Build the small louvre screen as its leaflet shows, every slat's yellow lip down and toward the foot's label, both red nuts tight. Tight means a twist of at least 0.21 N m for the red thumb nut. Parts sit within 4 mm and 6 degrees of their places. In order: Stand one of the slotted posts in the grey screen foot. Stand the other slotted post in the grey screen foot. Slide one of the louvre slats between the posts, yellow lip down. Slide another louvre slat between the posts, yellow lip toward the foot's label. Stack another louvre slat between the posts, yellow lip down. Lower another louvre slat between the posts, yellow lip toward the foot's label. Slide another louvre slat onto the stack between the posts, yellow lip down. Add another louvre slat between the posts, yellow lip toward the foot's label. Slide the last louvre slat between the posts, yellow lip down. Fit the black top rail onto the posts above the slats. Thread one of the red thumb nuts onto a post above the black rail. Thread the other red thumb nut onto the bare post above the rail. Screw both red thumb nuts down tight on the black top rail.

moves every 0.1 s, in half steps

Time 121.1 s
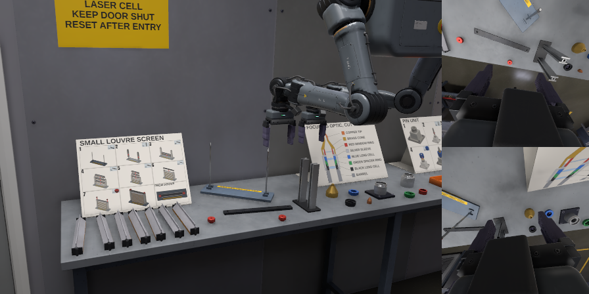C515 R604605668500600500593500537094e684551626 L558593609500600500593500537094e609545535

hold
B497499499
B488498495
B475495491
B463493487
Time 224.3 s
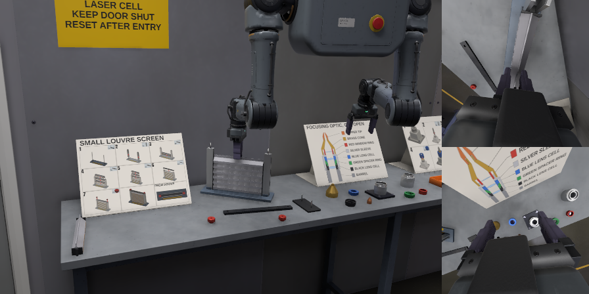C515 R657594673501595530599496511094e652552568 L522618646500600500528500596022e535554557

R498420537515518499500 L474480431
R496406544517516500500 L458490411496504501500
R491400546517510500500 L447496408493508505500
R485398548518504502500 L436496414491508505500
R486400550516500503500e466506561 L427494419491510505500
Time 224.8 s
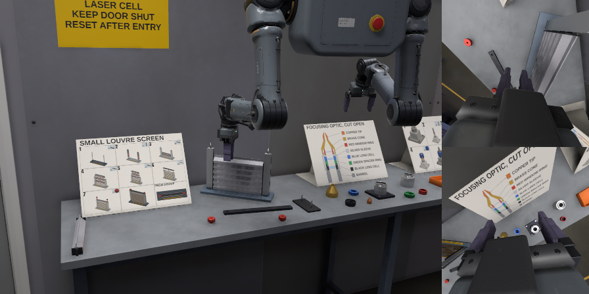C515 R655568685505590544600496498094e656554578 L510614624498600496532504595022e539551541

R486406545514498504500 L421492426491512505500
R489416540511496502500 L415488432491512505500
R494434532509496501500 L412486437491512505500
R497456522506498500500 L412484442492514507500e503502503
R498476511 L410484442494512508500e501504508
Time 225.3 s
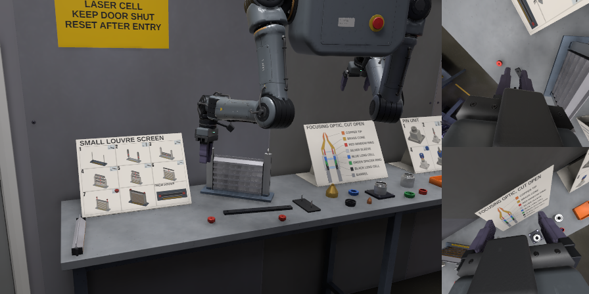C515 R652548695502585552600498501094e648554593 L486611605492599489543513589022e542550538

L410482442496510506500e500504511
L410480442498510505500e500504517
L410480442499510504500
L412480442499510504500
L413478444499508504500
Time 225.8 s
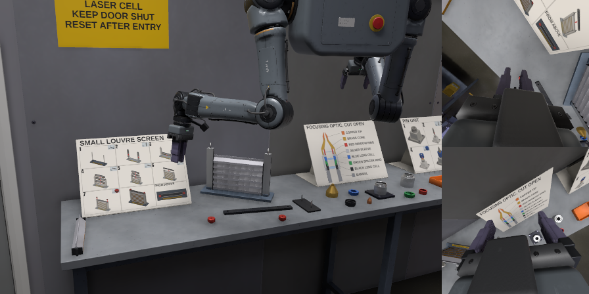C515 R652547695502585553600498501094e648554594 L464606591487599489550516585022e543552545

L412478442501508504500
L412478442503510503500
L414478441504510505500
L414476441504510505500
L414478441505512502500
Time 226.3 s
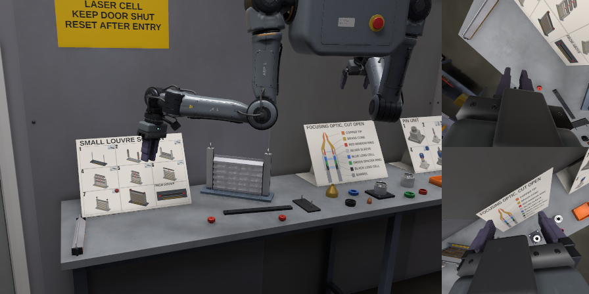C515 R652547695502585553600497501094e648554594 L438600573483598494558515580022e534554558

L412478442505514502500
L414478441505516502500
L414480441505518502500
L414482441505518502500
L413480439505520502500
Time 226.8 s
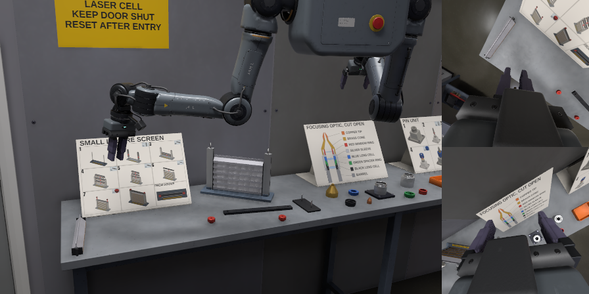C515 R652547695502585553600498501094e648554594 L417595558482598501569512572022e511552566

L415480439505522502500
L416482440508524504500
L421486445507524502500
L432488450505522502500
L446490460503518503500
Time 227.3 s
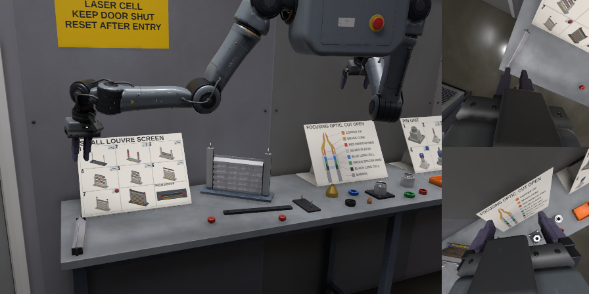C515 R652547695502585553600498501094e648554594 L392590541481597513584509554022e486540558

L465494474503512501500
L481496488500508500500
hold
L499500498
hold
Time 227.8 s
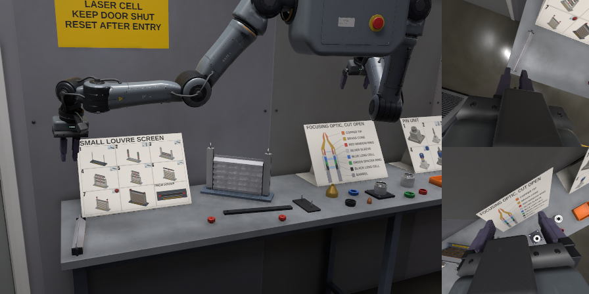C515 R652547695502585553600497501094e648554594 L387589537482597515587509548022e481535553

hold
R500502500 L500502500
R500510500e496510499 L500510500e499510498
R500522500e494524500 L500522500e499524498
R500532500e496536501 L500532500e500536500
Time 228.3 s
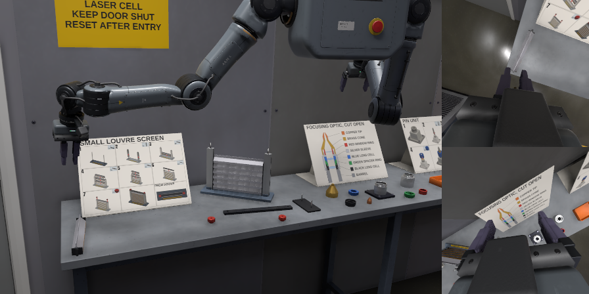C515 R652550695502585553600497501094e648557594 L387592537482597515587509548022e481538553

R501540502e499540498 L500540500e500540500
R500548500e504542492 L500550500e501540497
R500548500e504540492 L500550500e501540496
R500542500e501540496 L502542499e501540497
R500540500e499540498 L500538500e500540500
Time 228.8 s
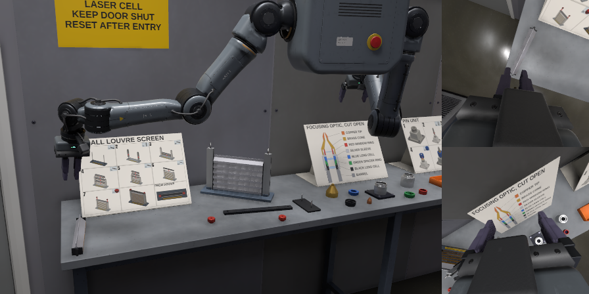C515 R652563695502585553600497501094e648567593 L387605537482597515587509548022e481549552

R500542500e501540497 L500542500e500540500
R500540500e499540498 L500540500e500540500
R500538500e499540498 L500538500e500540500
R500538500e500540500 L500538500e500540500
R500540500e499540498 L500540500e500540500
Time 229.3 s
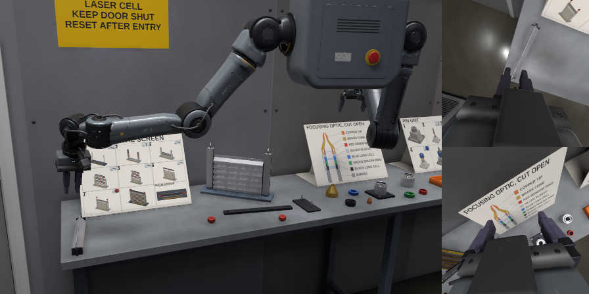C515 R652574695502585553600497501094e648578593 L387617537482597515587509548022e481560552

R500538500e499540498 L500538500e500540500
R500538500e499540498 L500538500e500540500
R500538500e500540500 L500538500e500540500
R500538500e500540500 L500538500e500540500
R500538500e499540498 L500538500e500540500
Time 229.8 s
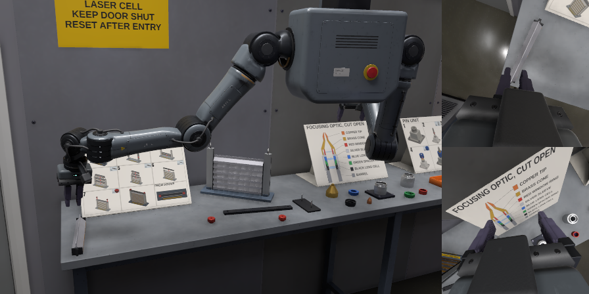C515 R652585695502585553600497501094e648589593 L387627537482597515587509548022e481570552

R500538500e499540498 L500538500e500540500
R500540500e499540498 L500540500e500540500
R500538500e499540498 L500540500e500540500
R500532500e497540503 L500532500e499540503
R500522500e494536508 L500522500e498536505
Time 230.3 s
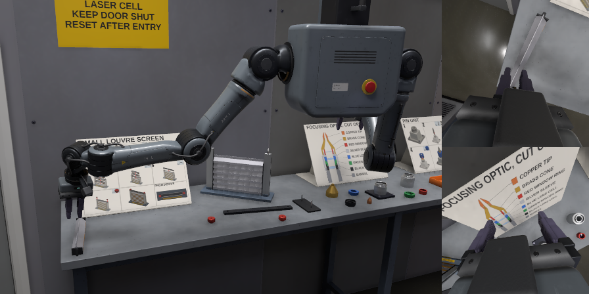C515 R652595695502585553600497501094e648600593 L387637537482597515587509548022e481581552

R501510502e498520505 L500510500e499520503
Re500504500
hold
R499504498500500500500
hold
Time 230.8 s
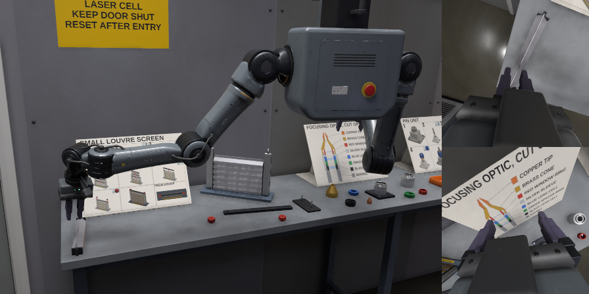C515 R652595695502585553600498501094e648602594 L387638537482597515587509548022e481584553

R500500500
L500502500499502498500
L502502499496506495500
L506500498490514489500
L508502497484520484500
